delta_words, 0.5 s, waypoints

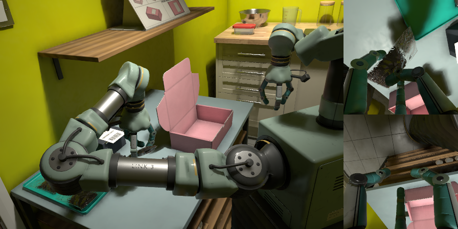R 345 469 899, 0 100 0, -95 0 -31, 47, tips 0 -32 146, 27 16 146, -27 16 146. L -151 485 689, -11 99 6, -87 -12 48, 53, tips 0 -21 114, 36 -20 150, -34 -20 150. Base. Camera 1413, -4 48 88, 100 8 0

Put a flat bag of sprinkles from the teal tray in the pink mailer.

R right 0 close 1t500499500i500500500m500500500 L right 116 up 11 away 57 tipaway 2 tipleft 4 close 15i497501500m505501499 B500500500
